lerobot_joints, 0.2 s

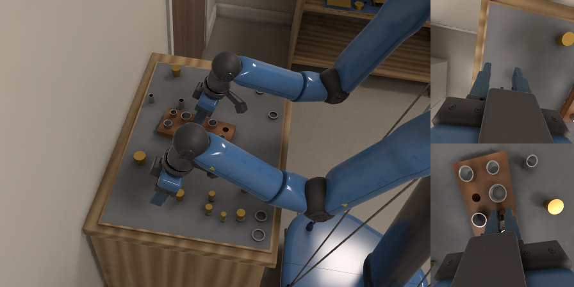R joints -18 20 96 -8 -100 25, 585 -85 62, 29 -5 -95, -17 -99 0, 13. L joints 0 24 98 0 -102 0, 629 216 112, 34 0 -94, 0 -100 0, 40. Torso joints 697. Base. Camera 435 811 1070, 7 -62 -78, -99 -16 4
{"right_j1.pos": -18.0, "right_j2.pos": 19.8, "right_j3.pos": 95.5, "right_j4.pos": -8.1, "right_j5.pos": -99.7, "right_j6.pos": 25.3, "right_grip.pos": 14, "left_j1.pos": -0.1, "left_j2.pos": 24.2, "left_j3.pos": 97.7, "left_j4.pos": -0.2, "left_j5.pos": -101.8, "left_j6.pos": -0.2, "left_grip.pos": 43, "t1.pos": 697.4, "forward.pos": 0.0, "left.pos": 0.0, "turn_left.pos": 0.0}

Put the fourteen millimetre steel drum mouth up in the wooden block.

{"right_j1.pos": -16.6, "right_j2.pos": 21.0, "right_j3.pos": 93.1, "right_j4.pos": -4.9, "right_j5.pos": -100.6, "right_j6.pos": 18.9, "right_grip.pos": 8, "left_j1.pos": -0.1, "left_j2.pos": 24.2, "left_j3.pos": 97.7, "left_j4.pos": -0.2, "left_j5.pos": -101.8, "left_j6.pos": -0.2, "left_grip.pos": 43, "t1.pos": 697.4, "forward.pos": -0.2, "left.pos": 0.2, "turn_left.pos": 0.0}
